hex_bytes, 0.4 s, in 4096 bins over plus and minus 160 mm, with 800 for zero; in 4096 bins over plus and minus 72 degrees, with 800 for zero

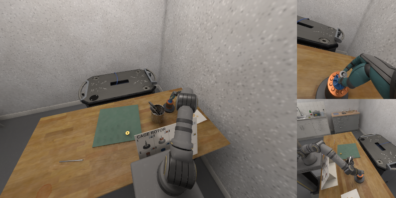R 211 665 671, -38 92 7, 15 -1 99, 9, tips 13 24 105, 13 55 106, 6 38 54. Base. Camera 816, 0 71 71, 100 0 0

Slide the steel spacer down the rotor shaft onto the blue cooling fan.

7AD7F78837ED802808FFF81A8017F78008008008017F0810800800800
